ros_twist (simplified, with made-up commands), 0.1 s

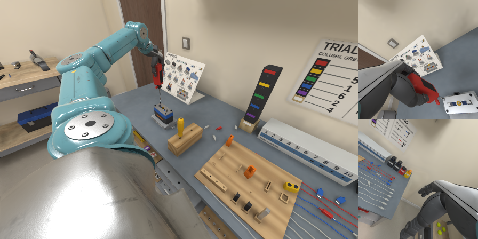R 369 -448 405, 0 0 -100, 100 0 0, 96, tips 15 -12 123, 21 106 124, 4 106 125. L 340 760 299, -2 0 -100, -81 -59 2, 36, tips 15 -21 124, 22 -71 126, 5 -72 126. Base. Head 61 40. Camera 86 75 585, 37 67 -65, 87 -49 0

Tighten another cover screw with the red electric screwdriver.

right_twist: {linear: {x: 0.000, y: 0.000, z: 0.000}, angular: {x: 0.00, y: 0.00, z: 0.00}}
right_gripper: {position: 0.096}
right_thumb: {thumb_x: 0.000, thumb_y: 0.000, thumb_z: 0.000}
right_index: {index_x: 0.000, index_y: 0.000, index_z: 0.000}
right_middle: {middle_x: 0.000, middle_y: 0.000, middle_z: 0.000}
left_twist: {linear: {x: -0.001, y: 0.011, z: -0.015}, angular: {x: 0.04, y: 0.01, z: -0.04}}
left_gripper: {position: 0.021}
left_thumb: {thumb_x: 0.000, thumb_y: 0.000, thumb_z: 0.000}
left_index: {index_x: 0.000, index_y: 0.000, index_z: 0.000}
left_middle: {middle_x: 0.000, middle_y: 0.000, middle_z: 0.000}
cmd_vel: {linear: {x: 0.000, y: 0.000}, angular: {z: 0.00}}
head: {pan: 0.00, tilt: 0.00}
